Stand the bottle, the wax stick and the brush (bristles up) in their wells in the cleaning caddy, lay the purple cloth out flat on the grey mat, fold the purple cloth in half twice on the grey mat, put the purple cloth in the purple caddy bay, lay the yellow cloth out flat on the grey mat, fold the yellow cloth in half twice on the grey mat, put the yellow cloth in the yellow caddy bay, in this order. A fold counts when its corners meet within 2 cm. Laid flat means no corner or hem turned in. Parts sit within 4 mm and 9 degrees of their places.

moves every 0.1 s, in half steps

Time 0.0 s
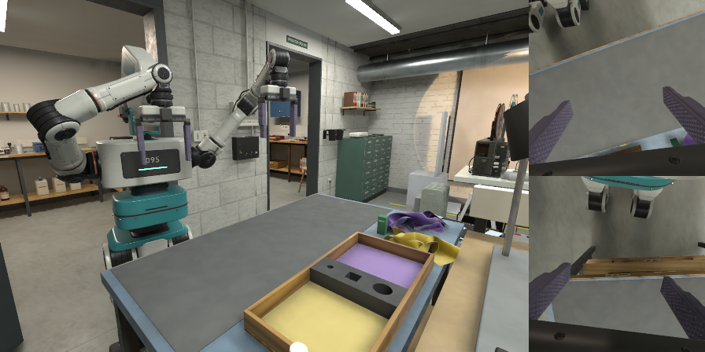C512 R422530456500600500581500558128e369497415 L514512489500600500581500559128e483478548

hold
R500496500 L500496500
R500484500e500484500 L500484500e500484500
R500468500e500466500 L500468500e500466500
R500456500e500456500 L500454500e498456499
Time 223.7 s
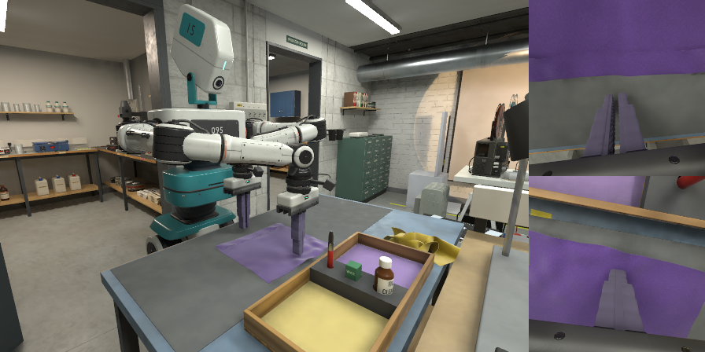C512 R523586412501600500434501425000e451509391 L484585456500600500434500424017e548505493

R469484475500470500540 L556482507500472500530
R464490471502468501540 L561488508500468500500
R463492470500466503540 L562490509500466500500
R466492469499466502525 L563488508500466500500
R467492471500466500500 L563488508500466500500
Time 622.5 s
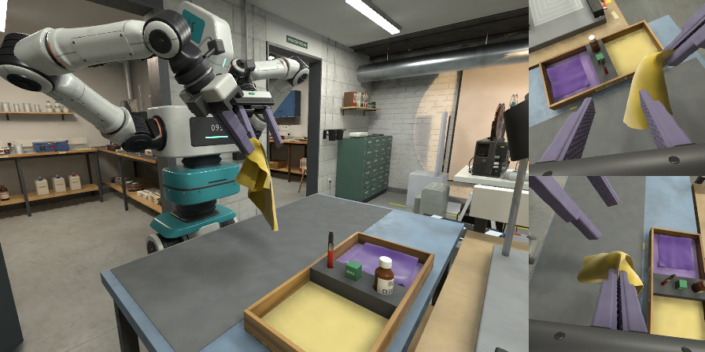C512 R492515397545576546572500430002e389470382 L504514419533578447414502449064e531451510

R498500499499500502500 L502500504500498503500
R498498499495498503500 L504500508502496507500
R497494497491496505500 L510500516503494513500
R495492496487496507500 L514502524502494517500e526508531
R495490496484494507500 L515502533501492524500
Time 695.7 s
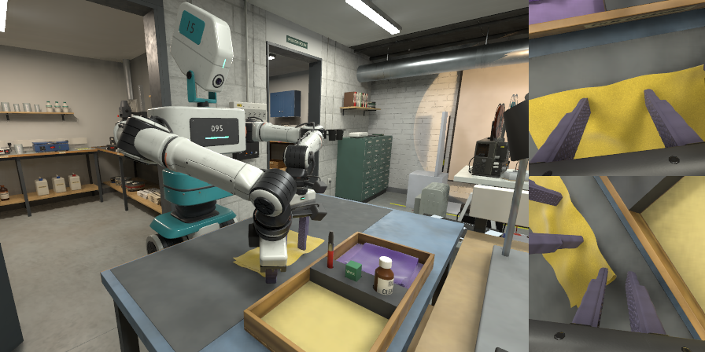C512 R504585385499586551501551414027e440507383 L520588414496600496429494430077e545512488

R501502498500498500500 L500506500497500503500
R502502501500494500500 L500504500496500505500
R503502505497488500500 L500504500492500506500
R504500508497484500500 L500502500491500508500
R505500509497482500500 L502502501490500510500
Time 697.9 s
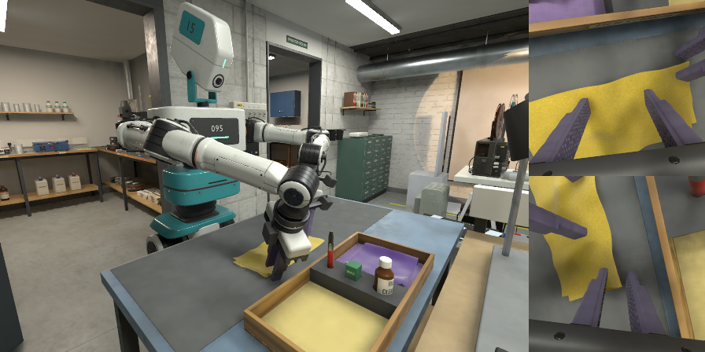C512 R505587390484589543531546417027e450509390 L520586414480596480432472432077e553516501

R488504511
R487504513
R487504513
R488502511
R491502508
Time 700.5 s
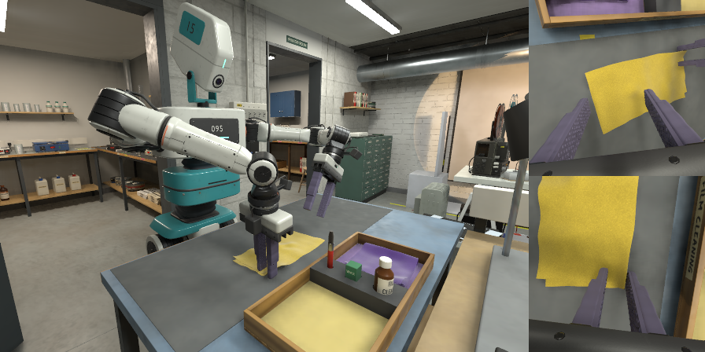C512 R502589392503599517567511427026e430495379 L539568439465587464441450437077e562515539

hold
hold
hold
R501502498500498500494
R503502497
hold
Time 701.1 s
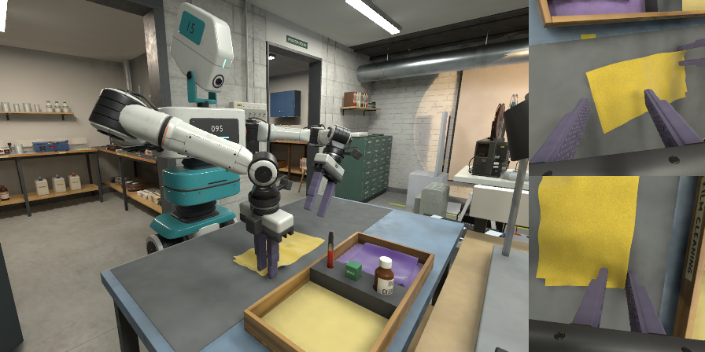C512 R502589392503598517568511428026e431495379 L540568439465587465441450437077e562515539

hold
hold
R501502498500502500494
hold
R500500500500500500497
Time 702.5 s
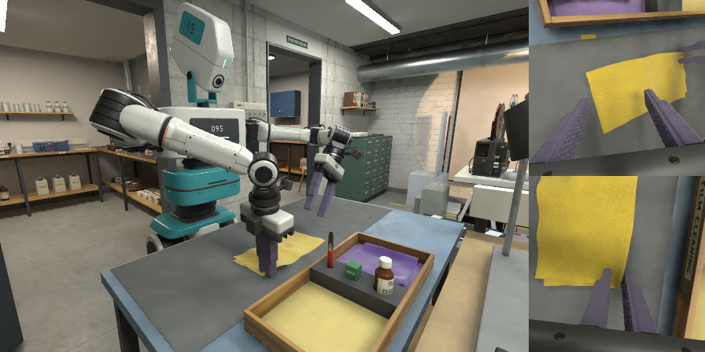C512 R502589392503598517568511427016e431495379 L540568439465587465441450437077e562515539

hold
hold
R500500500500500500496
hold
R500500500500500500497
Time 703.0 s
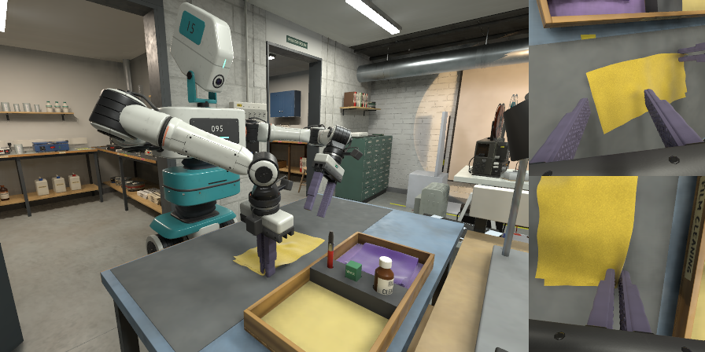C512 R502589392503598517568511427008e431495379 L540568439465587465441450437077e562515539

hold
R500500500500500500497
hold
hold
R500500500500500500504
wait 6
R502496501
R500490503
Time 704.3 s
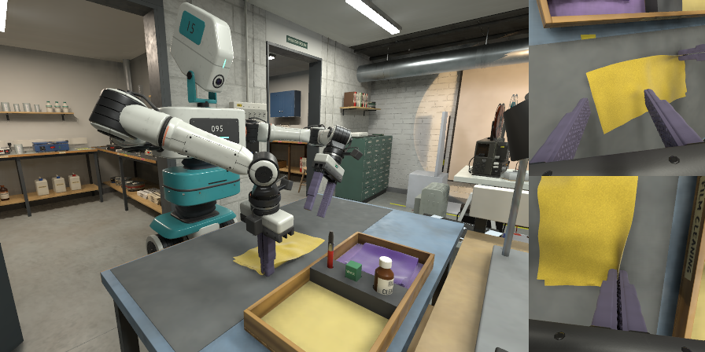C512 R502589392502598517568511427002e431495379 L540568439465587465441450437077e562515539

R502480504
R502472507
R501466508
R500464510
R501462508
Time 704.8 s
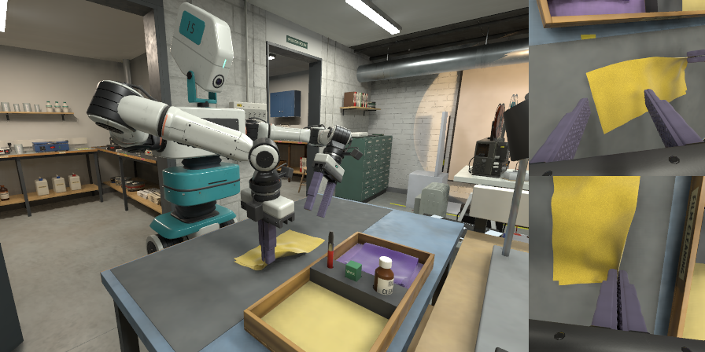C512 R503582394503599517568511427002e430491380 L540568439465587465441450437077e562515539

R501462508
R501464508
R498470509
R498480506
R499488504
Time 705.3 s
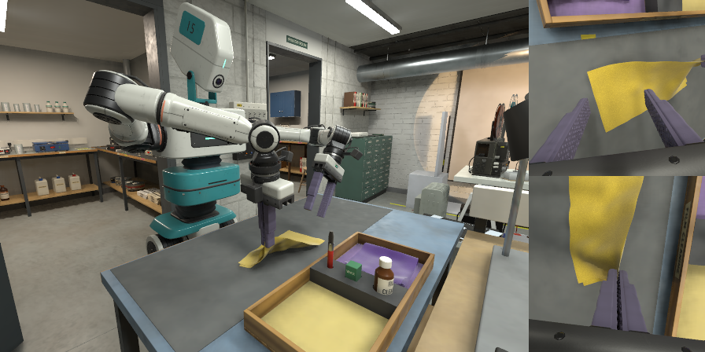C512 R503572396503599517568511427002e428487380 L540568439465587465441450437077e562515539

hold
hold
hold
L500500500500500500495
R500496500498500499500 L498498499500500503500
R500490503496498502500 L497496500501498506500
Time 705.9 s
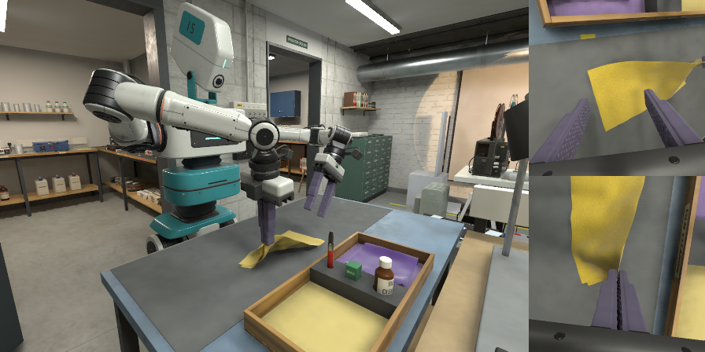C512 R503571396503599516568510427002e428486380 L539568439464586465441450437075e562515539

R501480506492496504500e513476513 L496492502503492513500
R502472510489494507500 L497490503505488517495
R501466511487494507500 L498488506506488521500
R500462510485494509500 L497486507507486523495e501498506
R500458510485492509500 L498484506507486526500
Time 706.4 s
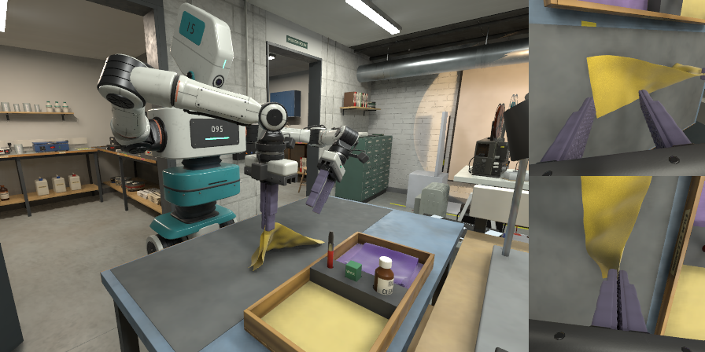C512 R503562399496600504571506430002e433479385 L539565441452580464459444428062e562515540

R501456511485492509500 L499482504507486526495
R501458511484492510500 L496484505507484526500
R501458514484492510500 L496484505508484525495
R503456513484492507500e523464535 L498484506508486525500
R503456513484492507500 L496484505507486526495
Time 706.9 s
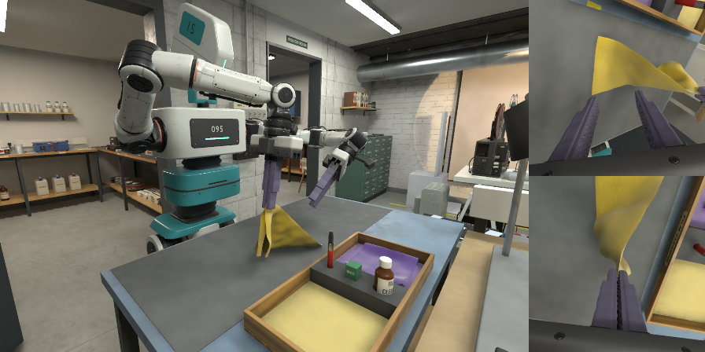C512 R503550402488599488576502435002e439470394 L538560442439569462485442420047e561517541

R503458513485492509500 L496484505507484526500
R503458513484492510500 L499484504507484526500
R503458513484492510500 L499484504505486525500
R501456511484492510500 L496486505507486523500
R500456510482492509500 L495488503508484525500
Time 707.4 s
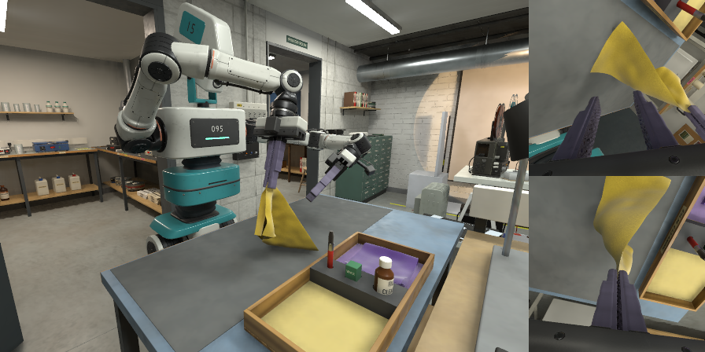C512 R504538406480594473581500441002e445464404 L537556443430556456511447416047e561519544

R498454506482492509500 L492492501507484526503
R495454503481492510500 L487496497507486526500
R493452502481490510500 L484500495507486526500
R493452502481490510500 L484502495507484526500e496508515
R493452502480490512500 L483502496507484526503
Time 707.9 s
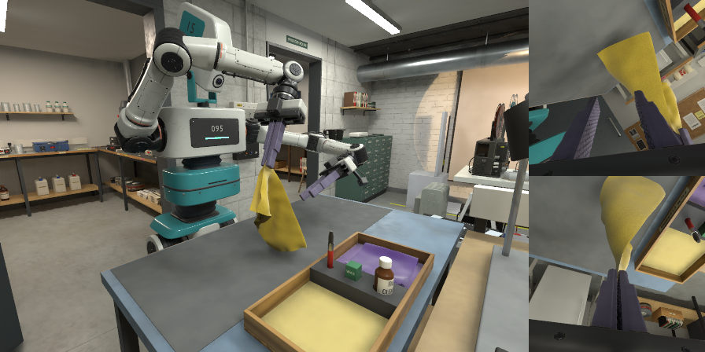C512 R502525407475585454586498449002e448458413 L533555442425541448536459416050e560522548

R494454501480492512500e507478542 L483502496507486523495
R494454501481492510500e501474550 L484502495507486523500
R493452499481490510500e498472553 L485502493507484526500e490530515
R492450501480490512500 L484502495507484526505e486538517
R494450501478490511500 L484500495507486526500
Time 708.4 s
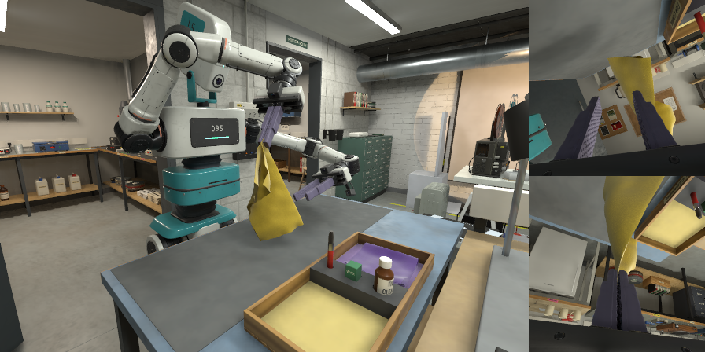C512 R500511407472572437590498457002e449451426 L529556441424526440555476420045e557529552

R496452502480490509500 L485500493507486526500e488530518
R495452503481492510500 L487502494507484523500e484534520
R493450502481492510500 L484502497507484523500
R494456501484492510500 L487502497505486522500e483528517
R496464502485492509500 L488502496505490519500
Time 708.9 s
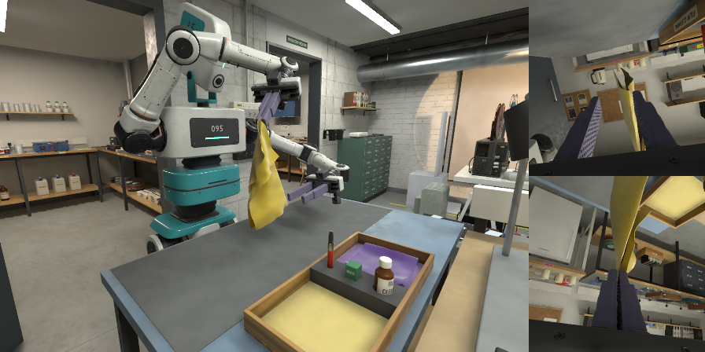C512 R499498407471558424594500465002e448448434 L525557440429513431569495428045e553536558

R499476502489494507500 L491500495504494514500e488522508
R500486500493498502500 L497500497501496508500
R500494500497500500500
L500500500
hold
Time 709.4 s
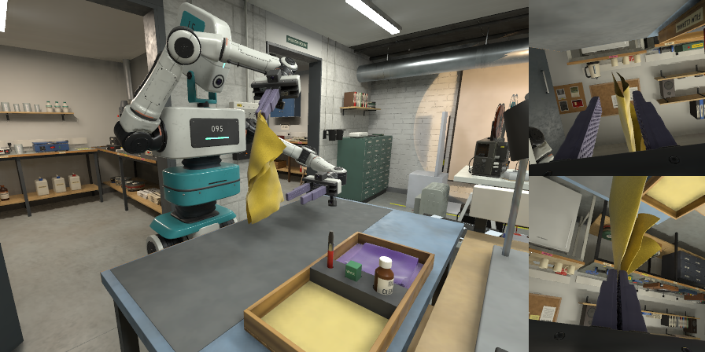C512 R499496407472554420594500467002e448447436 L524557439430510429571500430045e551540559

hold
hold
hold
hold
hold
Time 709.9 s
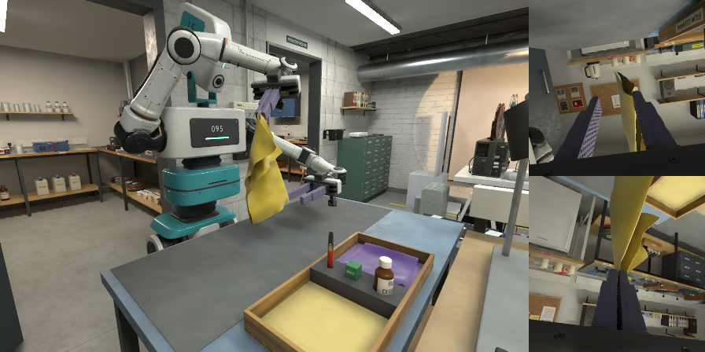C512 R499496407472554421594500467002e448447436 L524557439430510429571500430045e551540559

hold
hold
hold
hold
hold
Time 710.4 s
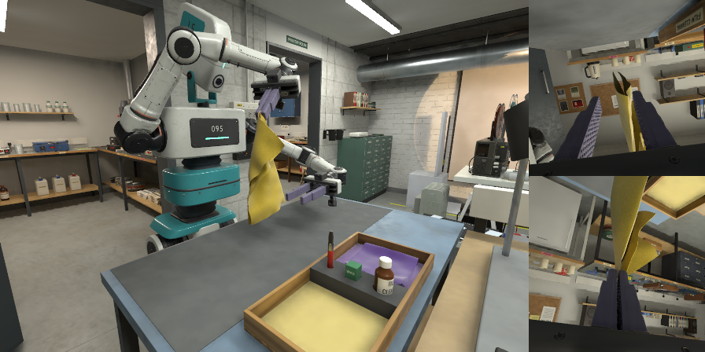C512 R499496407472554421594500467002e448447436 L524557439430510429571500430045e551540559

hold
hold
hold
hold
hold
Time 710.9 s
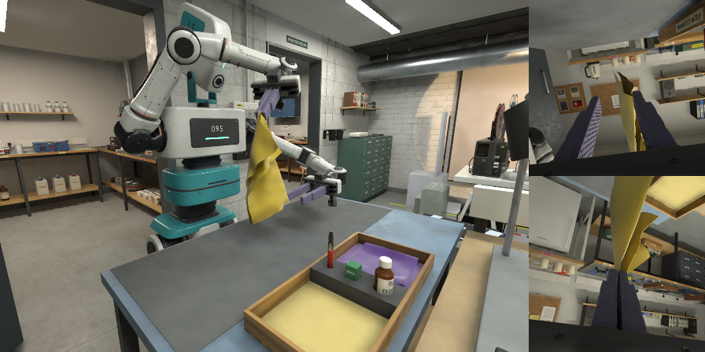C512 R499496407472554421594500467002e448447436 L524557439430510429571500430045e551540559

hold
hold
hold
hold
hold
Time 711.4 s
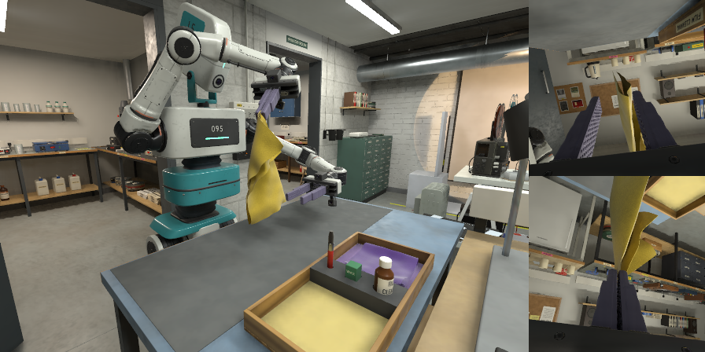C512 R499496407472554421594500467002e448447436 L524557439430510429571500430045e551540559

hold
hold
hold
hold
hold
hold
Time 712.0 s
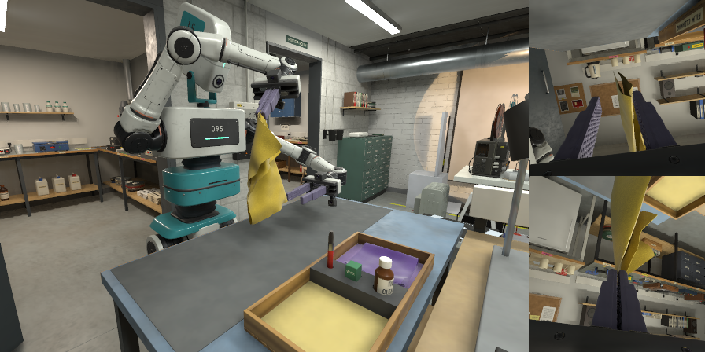C512 R499496407472554421594500467002e448447436 L524557439430510429571500430045e551540559

hold
hold
hold
hold
hold
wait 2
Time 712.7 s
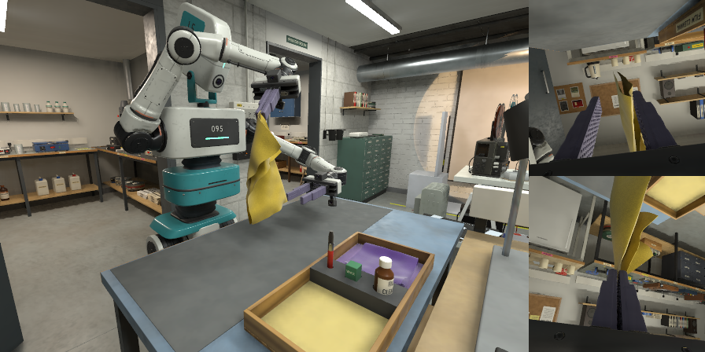C512 R499496407472554421594500467002e448447436 L524557439430510429571500430045e551540559

hold
hold
hold
hold
hold
hold
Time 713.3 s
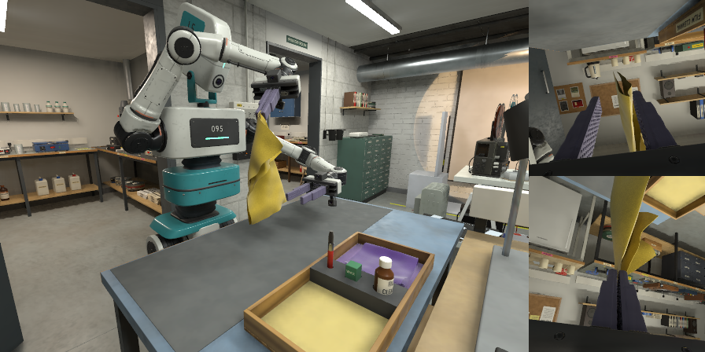C512 R499496407472554421594500467002e448447436 L524557439430510429571500430045e551540559

hold
hold
hold
hold
hold
hold
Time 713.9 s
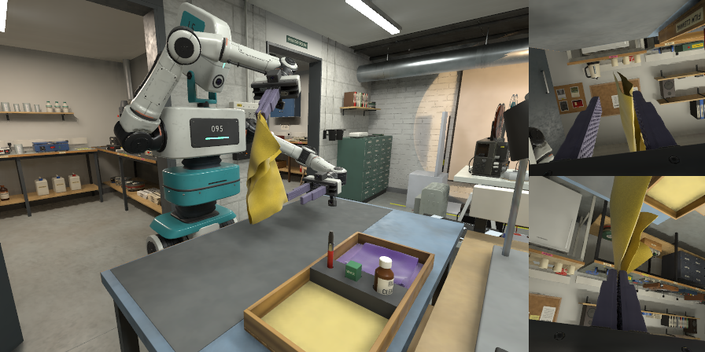C512 R499496407472554421594500467002e448447436 L524557439430510429571500430045e551540559

L500496497503500500495e499504494
L501494493504504498500
L498490483506510492500e507504469
L497484475507514488500
L498478470510516488496
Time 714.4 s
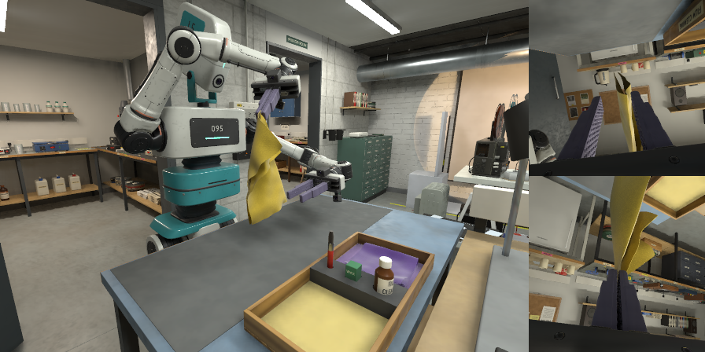C512 R499496408472554421594500467002e448447436 L524554436426517435566499425040e553540552

L500474469511518486500
L498474467513518484500
L497478466511518486500
L491488470509514489500
L486496476506510492500
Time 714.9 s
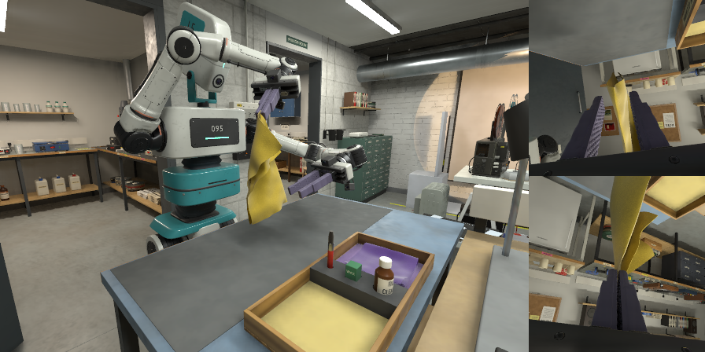C512 R499496407472554421594500467002e448447436 L522548426419533451552501415036e557534533

L481502482
L477506484
L474510487
L474510487
L477508487
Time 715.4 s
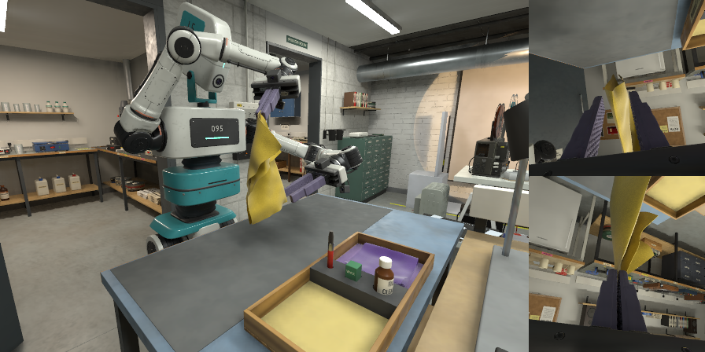C512 R499496407472554421594500467002e448447436 L516550422419534452551501414036e557535528

L482508488
L488506493
L494504498e503494500
hold
L500498500
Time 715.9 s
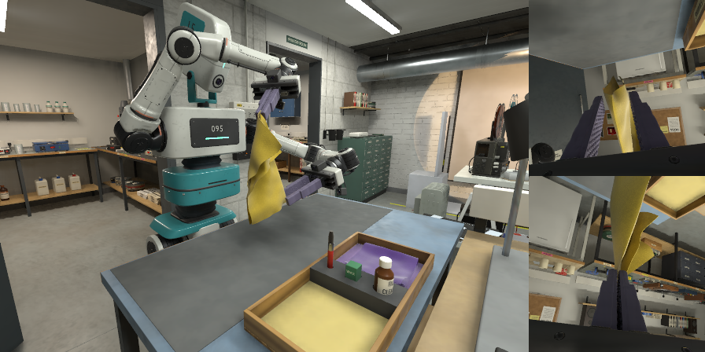C512 R499496407472554421594500467002e448447436 L513552421419534452551501414036e557535527

hold
hold
L500500500500500500494
hold
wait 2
L500500500500500500494
